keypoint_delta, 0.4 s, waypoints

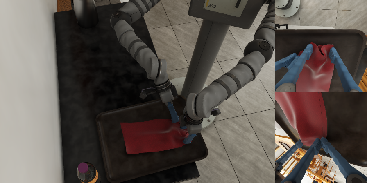R 166 933 442, 36 80 -48, -4 53 85, 0. L 205 940 377, -1 100 0, 9 0 -100, 50. Camera 1865, 0 85 53, 100 0 0

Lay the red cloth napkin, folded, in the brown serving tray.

R500505500500500499501500499 L500506500501499495501500504
